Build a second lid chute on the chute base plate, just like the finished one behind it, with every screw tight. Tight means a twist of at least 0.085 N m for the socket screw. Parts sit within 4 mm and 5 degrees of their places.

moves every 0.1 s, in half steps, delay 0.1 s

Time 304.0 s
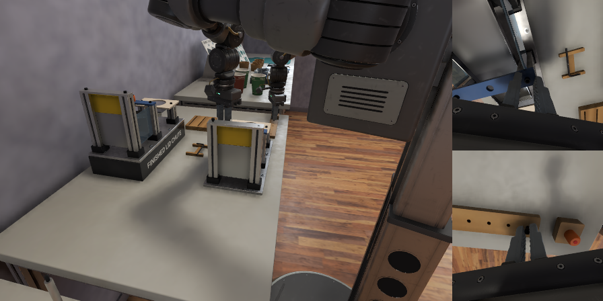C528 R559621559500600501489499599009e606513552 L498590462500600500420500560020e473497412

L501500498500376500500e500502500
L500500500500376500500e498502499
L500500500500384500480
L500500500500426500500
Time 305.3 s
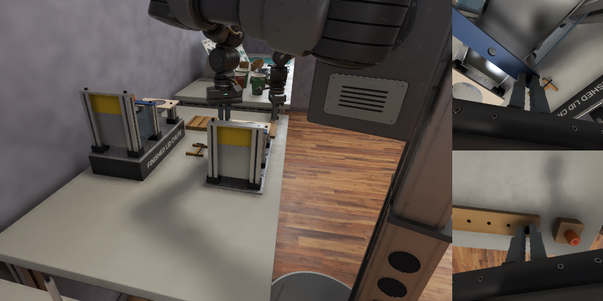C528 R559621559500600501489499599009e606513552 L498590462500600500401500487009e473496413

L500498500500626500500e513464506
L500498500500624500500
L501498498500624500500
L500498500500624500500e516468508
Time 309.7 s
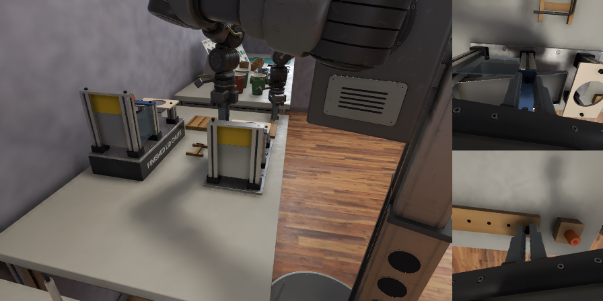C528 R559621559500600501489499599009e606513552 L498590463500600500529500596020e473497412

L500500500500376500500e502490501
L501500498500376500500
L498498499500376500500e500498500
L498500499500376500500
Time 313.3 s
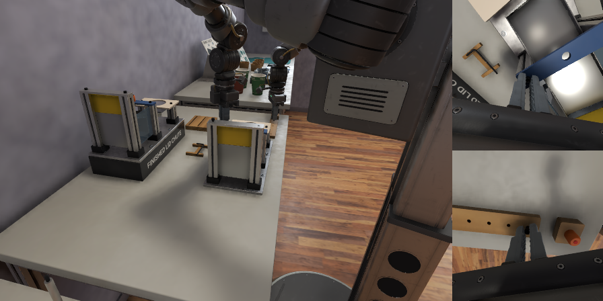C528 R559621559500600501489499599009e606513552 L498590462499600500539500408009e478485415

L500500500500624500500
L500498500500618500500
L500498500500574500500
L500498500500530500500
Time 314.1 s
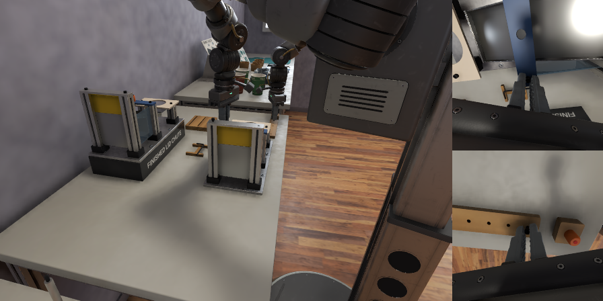C528 R559621559500600501489499599009e606513552 L498590463500600500443500418009e480482416

L501500498500378500500
L500500500500376500500
L500502500501376498500
L500500500502378501500
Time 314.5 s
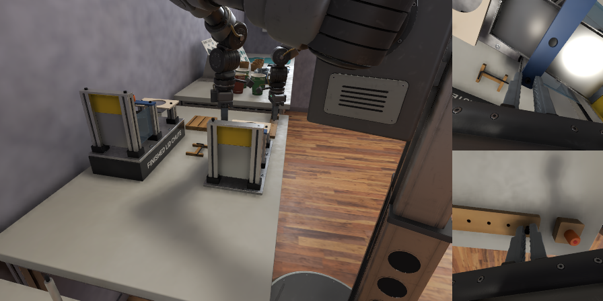C528 R559621559500600501489499599009e606513552 L498590463500600500517500402020e477488415

L501500498502376501500
L501500498500376500500
L501502498500378500500
L500500500500378500500e497514498
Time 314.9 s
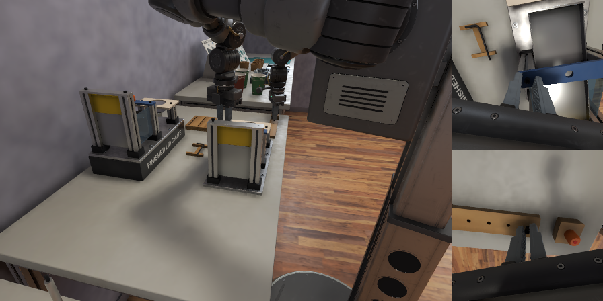C528 R559621559500600501489499599009e606513552 L498590462500600500587500451020e473495413

L500500500500378500500e500502500
L500498500500376500500e502498501
L500500500500376500500e500502500
L500500500500376500500e502496501
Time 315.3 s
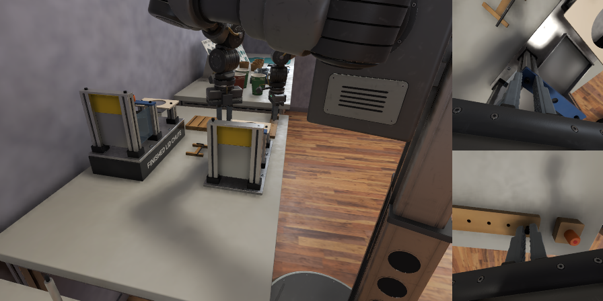C528 R559621559500600501489499599009e606513552 L498590462500600500593500536020e473497413

L498500499500376500500
L500500500500378500500e500498500
L500500500500376500500
L500498500500376500500e502496501
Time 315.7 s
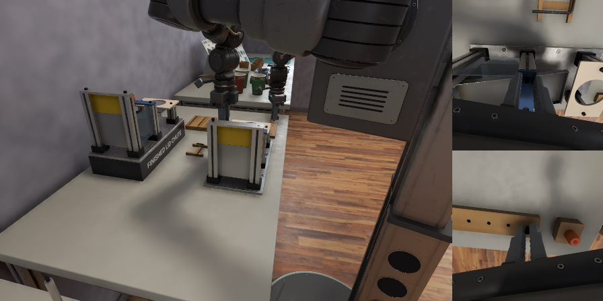C528 R559621559500600501489499599009e606513552 L498591463500600500532500595020e473497412

L501500498500376500500e502498501
L501500498500378500500e503492502
L501500498500378500500e498502499
L498498499500376500500e502498501
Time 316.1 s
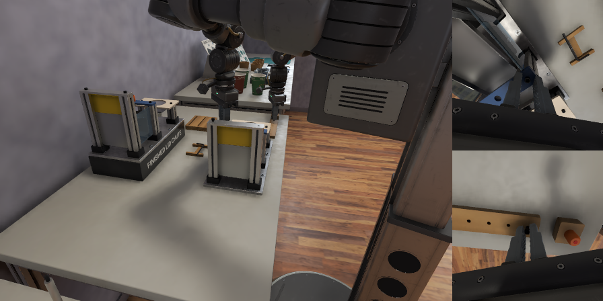C528 R559621559500600501489499599009e606513552 L498590462500600500447500585020e473497413

L498500499500376500500e500498500
L500500500500376500500e500496500
L500500500500378500500
L500500500500386500480e497516498
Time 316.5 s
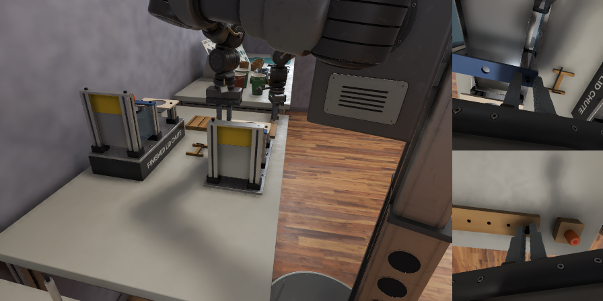C528 R559621559500600501489499599009e606513552 L498590462500600500401500512020e473497413

L500500500500424500500
hold
hold
hold
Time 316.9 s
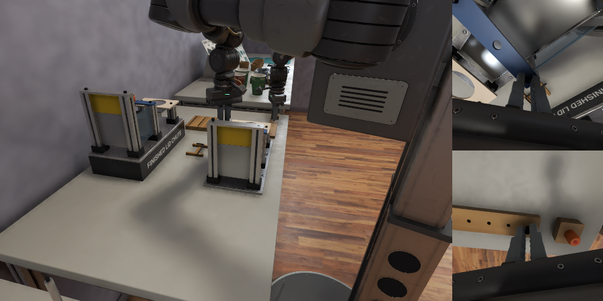C528 R559621559500600501489499599009e606513552 L498590463500600500409500459009e472499412

hold
L501500498500508500500
L501500498500546500500e503482502
L500500500500588500500
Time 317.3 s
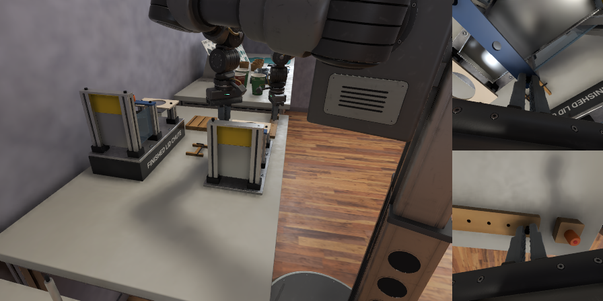C528 R559621559500600501489499599009e606513552 L498590463499600500407499463008e472499412

L500500500500610500500
L500500500500614500500e512472508
L500500500500616500500
L500500500500616500500
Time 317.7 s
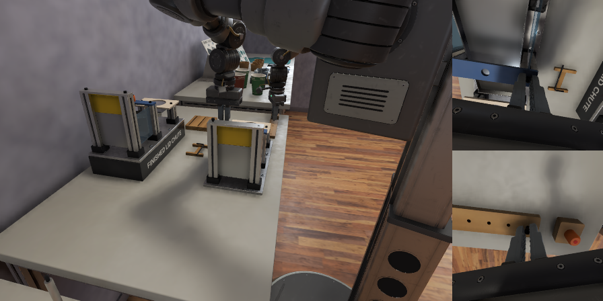C528 R559621559500600501489499599009e606513552 L498590463500600500408500539008e474493413

L499500497500618500500e515468507
L498500499500618500500
L500500500500616500500e511480505
L500500500500616500500e508492505
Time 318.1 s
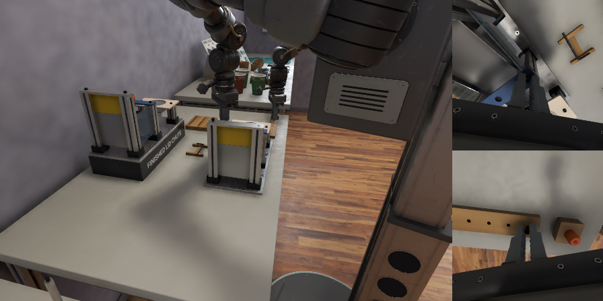C528 R559621559500600501489499599009e606513552 L498590462500600500468500595008e477487415

L498500499500616500500e500500500
L498500499500616500500
L498498499500614500500e500500500
L500498500500616500500e500500500
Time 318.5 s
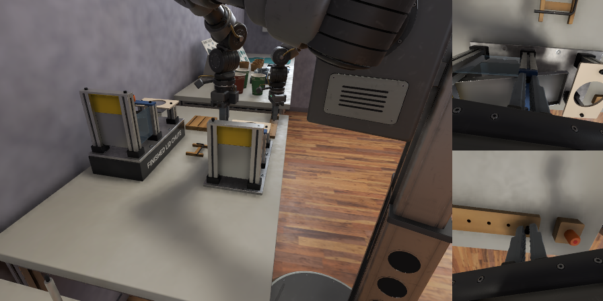C528 R559621559500600501489499599009e606513552 L498590462500600500548500588008e478486415

L499498502500616500500e498502499
L499498502500618500500e500500500
L500498500502618501500e500500500
L500498500500616500500e498502499
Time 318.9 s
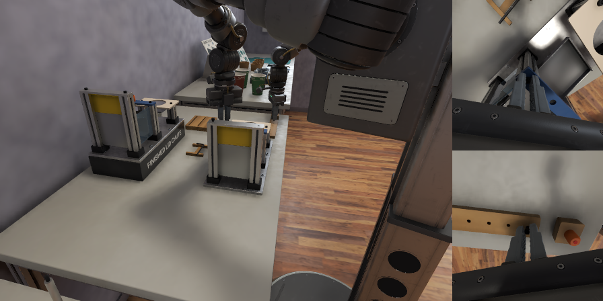C528 R559621559500600501489499599009e606513552 L498590463500600500597500524009e478486415

L501500498500616500500
L501500498500618500500e502498501
L500500500500616500500e500498500
L500500500498616499500e498502499
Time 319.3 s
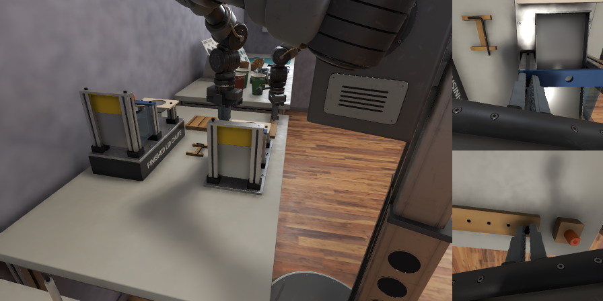C528 R559621559500600501489499599009e606513552 L498590463499600500583501444009e478485415

L498500499498616499500e498502499
L498500499500610500500e498502499
L500500500500572500500
L500500500500528500500
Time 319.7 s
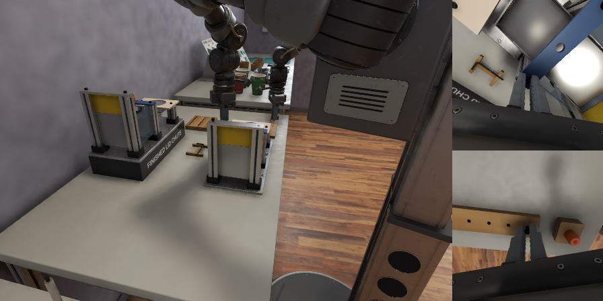C528 R559621559500600501489499599009e606513552 L498590462500600500519500402009e478486415

hold
hold
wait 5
L500502500500454500511
L500502500500410500500
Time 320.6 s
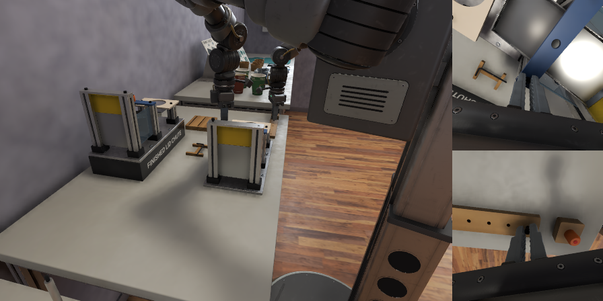C528 R559621559500600501489499599009e606513552 L498590463500600500514500401009e478485416

L500502500500386500500
L498500499502384501500
L500500500502386501500
L501500498500386500500
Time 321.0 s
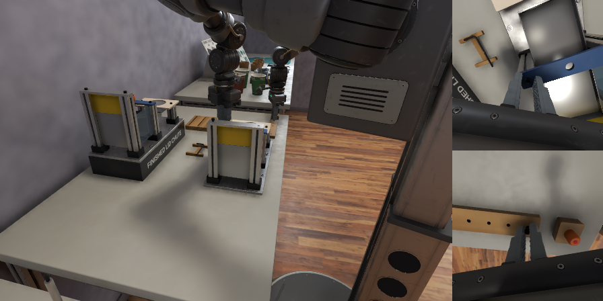C528 R559621559500600501489499599009e606513552 L498591463500600500576500435020e475491414

L500500500500384500500
L500500500500386500500
L500500500500386500500e498506499
L500500500500386500500
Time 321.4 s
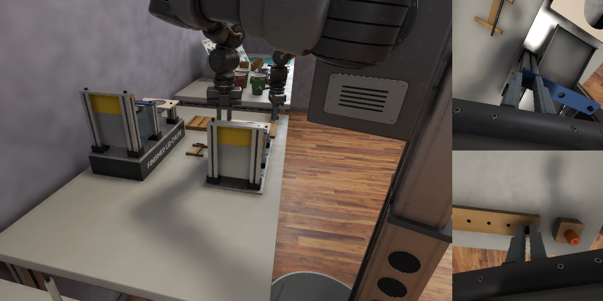C528 R559621559500600501489499599009e606513552 L498591463500600500599500511020e473497413

L501500498500384500500e502494501
L501500498500384500500
L498500499500386500500e503492502
L500502500500392500480
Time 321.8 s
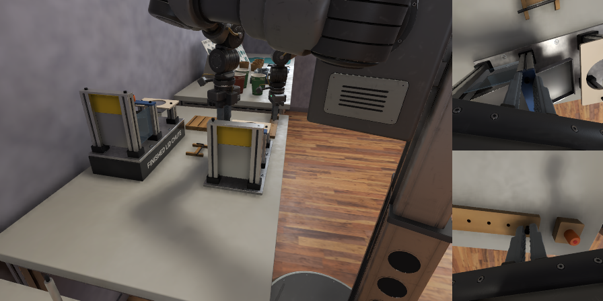C528 R559621559500600501489499599009e606513552 L498590462500600500560500580020e473497413

L500500500500430500500
hold
hold
L498502499499508502500
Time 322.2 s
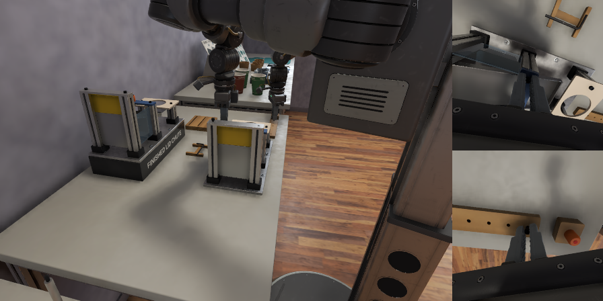C528 R559621559500600501489499599009e606513552 L498590463500600500513500599009e472498412

L498502499499546502500
L500502500500586500500e508474505
L500502500500610500500
L500500500500616500500
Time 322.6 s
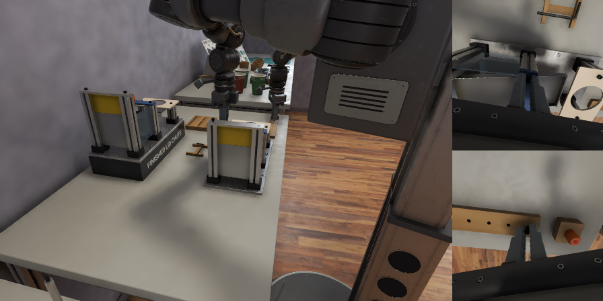C528 R559621559500600501489499599009e606513552 L498590463500600500541500591009e473496413

L500500500500614500500
L500500500500614500500
L500500500500614500500e516468508
L501500498500614500500
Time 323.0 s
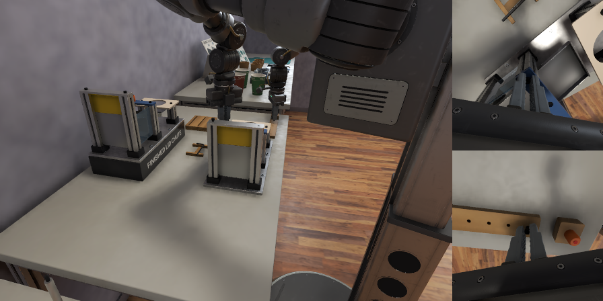C528 R559621559500600501489499599009e606513552 L498591463499600500595501532009e476490414

L501500498500614500500e506484502
L500500500500614500500
L500500500498614499500e500500500
L500500500500612500500e498500499
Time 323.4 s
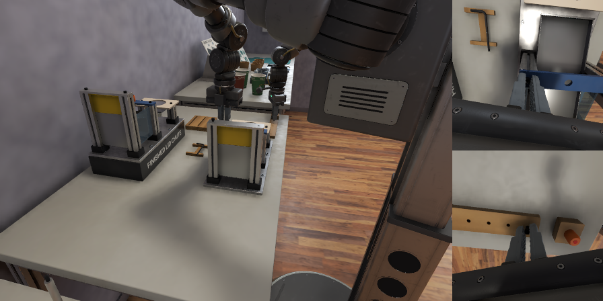C528 R559621559500600501489499599009e606513552 L498591463500600500588500453009e478485415

L500500500500614500500e497502498
L498500499500606500500e500500500
L498500499500568500500
L498500499500528500500
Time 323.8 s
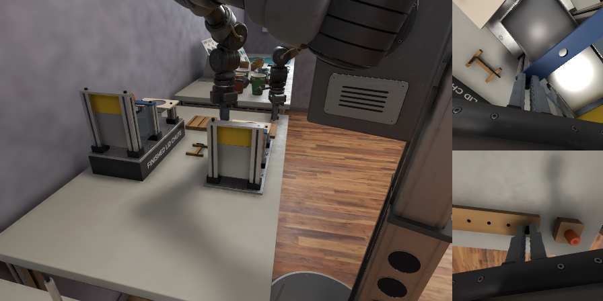C528 R559621559500600501489499599009e606513552 L498591462500600500529500404009e478486415

hold
hold
L500500500500500500517
hold
hold
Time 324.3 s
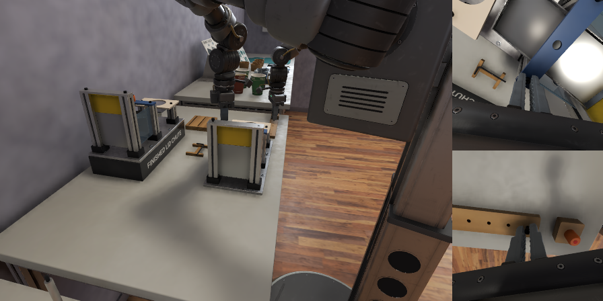C528 R559621559500600501489499599009e606513552 L498591462500600500517500401009e478485415

hold
hold
hold
R501496498 L500498500
R501478498 L500484500
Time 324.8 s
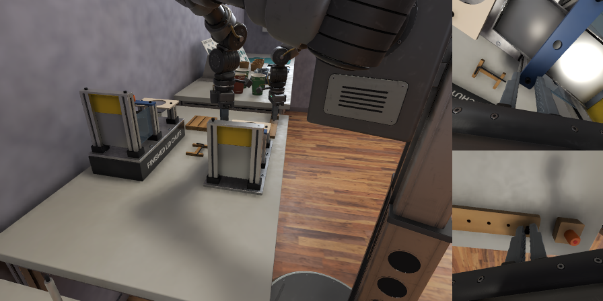C528 R559621559500600501489499599009e606513552 L498591462500600500517500401026e478485415

R498458496500498500500 L498470499500498500500
R490444482500490500500 L496468495500488500500
R482440465500478500500 L494474491500476500500
R471448441500464500500 L488484485500460500500
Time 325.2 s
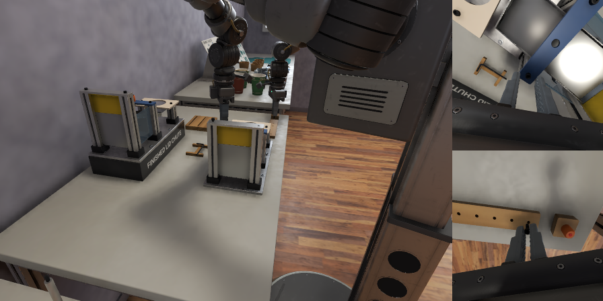C528 R558614558500600501486499599009e608509552 L498586462500600500520500402026e478482414

R459460422498452499500 L485492483500444500500
R452466408498444499500 L479498477500428500500
R450464404500442500500e439474495 L476500475500416500500
R453462402500440500500 L472500473500408500500
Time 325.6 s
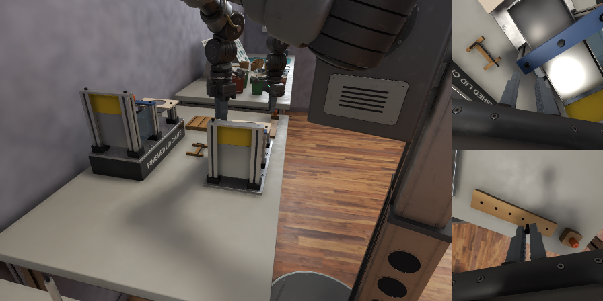C528 R551605543500600501456499590009e603505552 L495584459500600500555500417026e474483410

R455462400498440499500 L472500470500404500500
R458464398498440499500 L473502468500400500500
R460462399498440499500 L472500470500400500500
R461462397500440500500e413470473 L472502470500400500500
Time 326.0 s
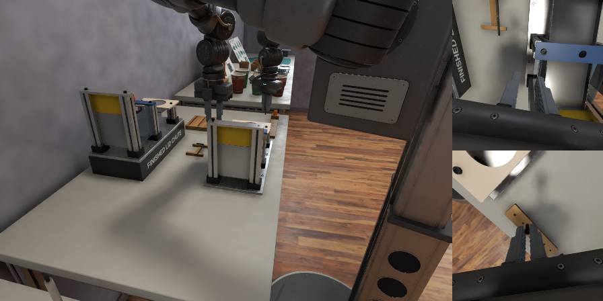C528 R542597523499600501422499563009e588500550 L489584453500600500595500470026e466487403

R464464396500440500500e407468464 L472500470500402500500
R468464397501440498500 L472500470500402500500e476510466
R471462396499440497500 L472498470500402500500e483494470
R472462395498440499500 L474502469500402500500e485494471
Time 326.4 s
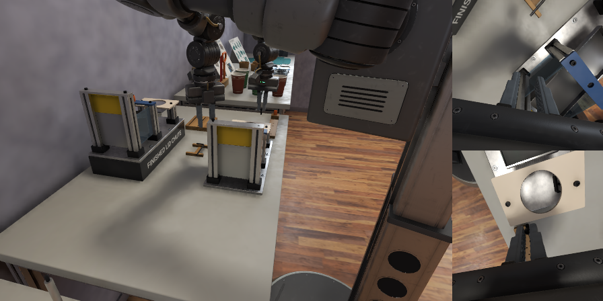C528 R534589502499600501403499524009e569494543 L483584447500600500592500540026e461490396

R474462396498440499500 L473500471500400500500e481506467
R477462395498440499500 L473500471500400500500e483502468
R479462392500438500500 L472500470500400500500e486494470
R481462391500440500500 L470500469499402502500e486496470
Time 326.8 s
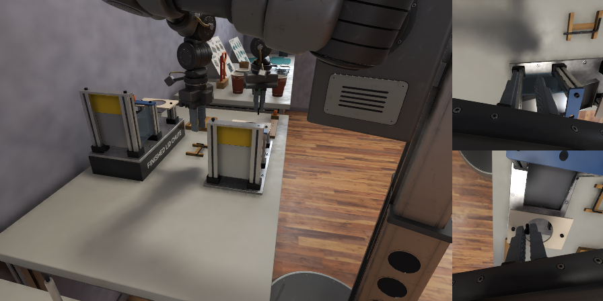C528 R528581480500600501402500481009e550487530 L477584441500600500543500590026e457490389

R483462392500440500500 L472500470500402500500
R487464394498440499500 L474500469500402500500e485504467
R488464393498440499500 L472500470500400500500e489494469
R490464392498440499500 L473500471500402500500e489498469
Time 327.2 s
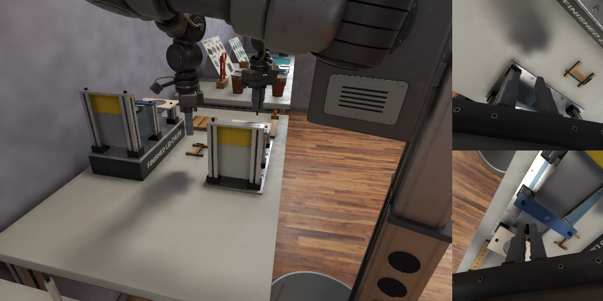C528 R525574458500600501420500441009e535480511 L471584435500600500474500597026e454490382

R492464393500440500500 L473500471500400500500e486508465
R496466398500444500500 L472500470500400500500e486508463
R497472408500450500500 L472500470500400500500e492494471
R499480426498460499500 L472500470500402500500e492494469
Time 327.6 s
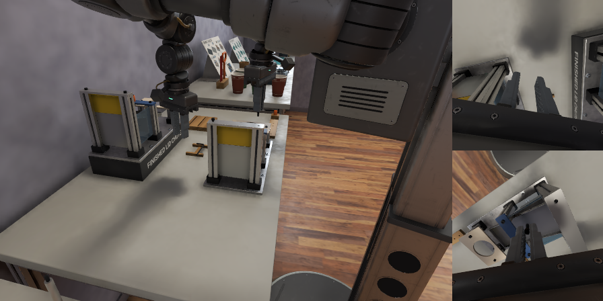C528 R523566436500600501451501413009e526473491 L465584429500600500417500556026e451491375

R500488448498470499500 L475500472500404500500e489506465
R500500469499482502500 L477502473500410500500e489512465
R500510486499492502500 L476502478500418500500e492508471
R499510494 L480500483500434500500e497490482
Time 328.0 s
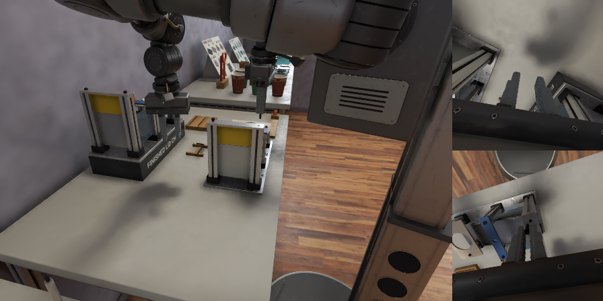C528 R523564424500600500472500404009e523471480 L460584423500600500400500491026e449491368

L485500486500446500500e501486491
R502500501 L492498490500464500500
R502500501500500500500 L495500492500476500500
hold
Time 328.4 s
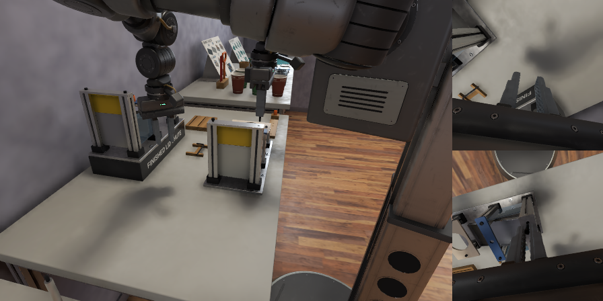C528 R523565423500600500473500404009e522472479 L456585420500600500412500453026e448490365

L498500499500496500500
hold
hold
hold
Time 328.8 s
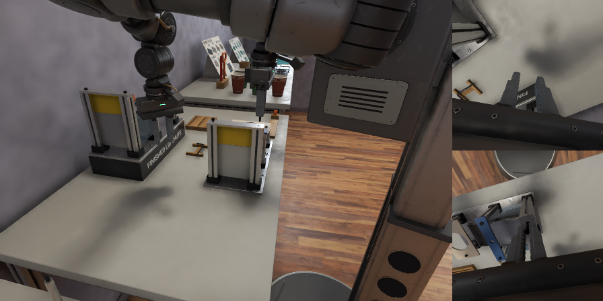C528 R523565423500600500473500404009e522472479 L456585419500600500415500448026e448490364

hold
R500502500500490500500
R498506499500478500500
R497510501500470500500
R497510501500468500500
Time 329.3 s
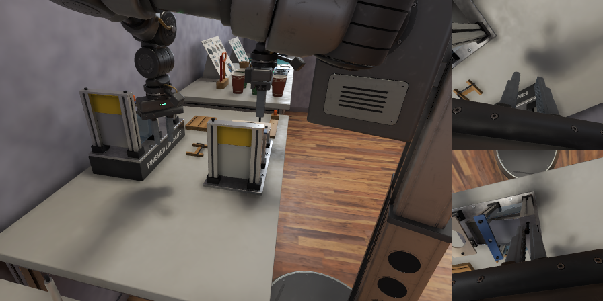C528 R523566423500600500481500402009e522472479 L456585419500600500414500448026e448490364

R497508501500470500500
R500508500500476500500
R500508500
R500510500500496500500
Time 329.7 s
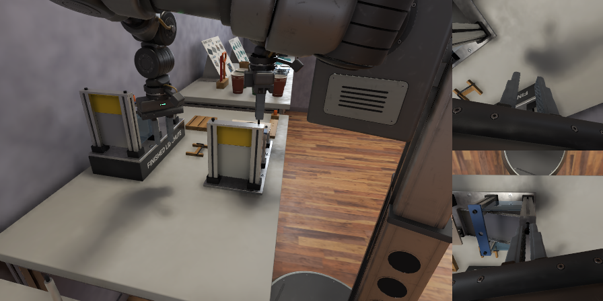C528 R522568423500600500501500400009e522474479 L456585419500600500414500448026e448490364

R500508500
R500508500
R500510500
R501512498
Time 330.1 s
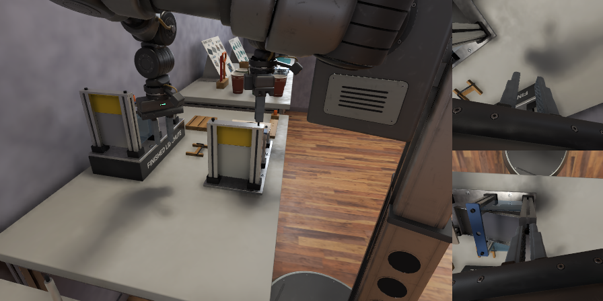C528 R522570423500600500503500400009e521475479 L456585419500600500414500448026e448490364

hold
R500502500
hold
hold
R502506501
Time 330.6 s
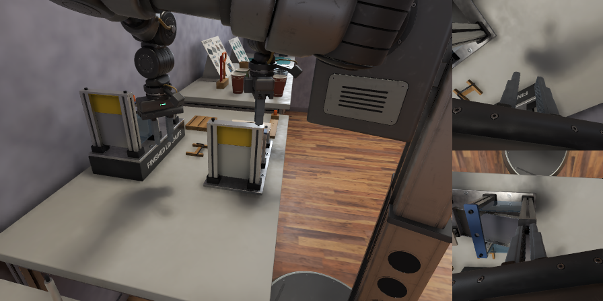C528 R522571423500600500503500400009e521476478 L456585419500600500414500448026e448490364

R502512501
hold
hold
hold
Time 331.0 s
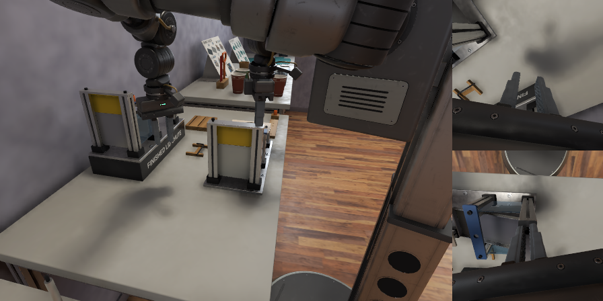C528 R522572423500600500503500400009e520477478 L456585419500600500414500448026e448490364

R500502500500548500500
R500502500500598500500
R500502500500624500500
R500502500500624500500e498506503
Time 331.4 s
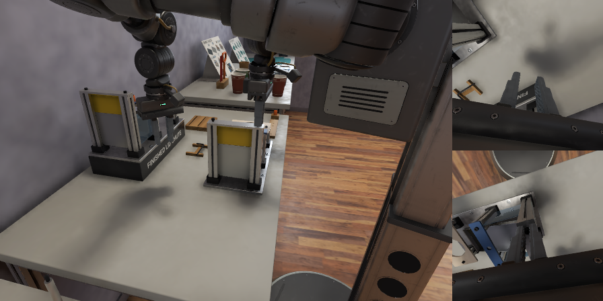C528 R522572423500600500460500408009e520478479 L456585419500600500414500448026e448490364

R502502501500624500500
R502502501500626500500
R500502500500626500500e502490497
R500502500500624500500e503480495
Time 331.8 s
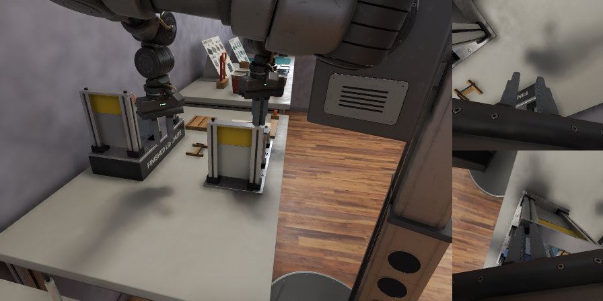C528 R522572423500600500404500473009e520480479 L456585419500600500414500448026e448490364

R500502500500626500500
R500502500500624500500
R500502500500624500500e498508503
R500502500500624500500 L500500500
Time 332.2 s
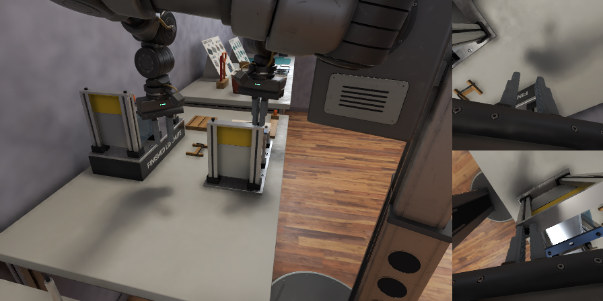C528 R522572423500600500418500558009e520478478 L456585419500600500414500448026e448490364

R500502500500626500500
R500502500500626500500
R500502500500624500500e501494498
R500502500500624500500e504478493
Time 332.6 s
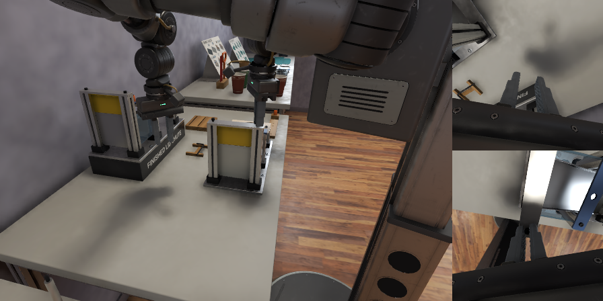C528 R522573423500600500494500600009e520480479 L456585419500600500414500448026e448490364

R502502501500624500500
R502502501500626500500
R500502500500626500500e498506503
R500502500500624500500
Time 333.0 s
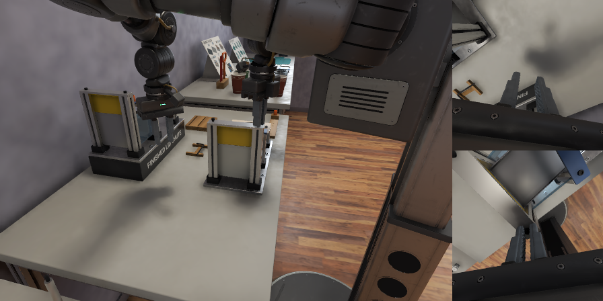C528 R522573423500600500574500567009e520478479 L456585419500600500414500448026e448490364

R500502500500622500500
R500502500500624500500
R500502500500626500500e498504503
R500502500500626500500e503480495
